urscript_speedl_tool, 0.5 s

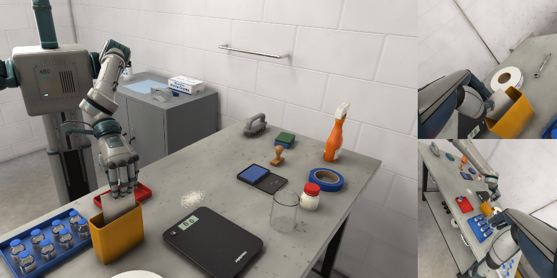R -614 267 693, 0 100 0, 96 0 -27, 93, tips 15 -10 122, 21 103 119, 4 105 123, -13 105 119, -28 101 98. L -205 427 566, 7 97 -22, -57 22 79, 0, tips 16 -40 121, 21 -56 121, 5 -54 123, -13 -52 120, -28 -53 107. Camera 591, 1 45 89, 100 -2 0

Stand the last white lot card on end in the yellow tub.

speedl(in_tool([0.000, 0.000, 0.000, 0.00, 0.00, 0.00]), a=5) # right
rq_move(0) # right
set_thumb([0.000, 0.000, 0.000]) # right
set_index([0.000, 0.000, 0.000]) # right
set_middle([0.000, 0.000, 0.000]) # right
set_ring([0.000, 0.000, 0.000]) # right
set_little([0.000, 0.000, 0.000]) # right
speedl(in_tool([0.010, -0.019, -0.093, 0.00, 0.00, 0.00]), a=5) # left
rq_move(255) # left
set_thumb([0.000, 0.000, 0.000]) # left
set_index([0.000, 0.000, 0.000]) # left
set_middle([0.000, 0.000, 0.000]) # left
set_ring([0.000, 0.000, 0.000]) # left
set_little([0.000, 0.000, 0.000]) # left
